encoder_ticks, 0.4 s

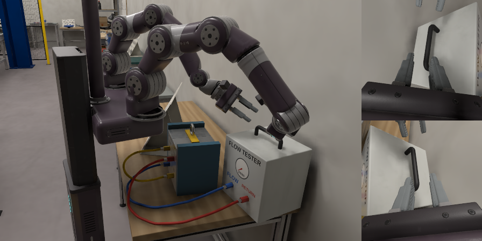R joints 61 33 34 70 -125 -83 160, 408 -435 329, 55 69 -47, 65 1 76, 31. L joints -58 26 35 84 19 -26 106, 409 -306 325, 58 -65 -49, -65 -1 -76, 31. Torso joints 863. Base. Camera -245 -1050 674, 42 83 -37, 90 -44 2
2737,2423,2433,2845,630,1102,3866,31,1389,2342,2449,2999,2269,1748,3259,31,863,0,0,2048

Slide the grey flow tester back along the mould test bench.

2712,2430,2448,2857,657,1136,3847,34,1398,2393,2447,2939,2242,1758,3278,34,855,0,0,2048
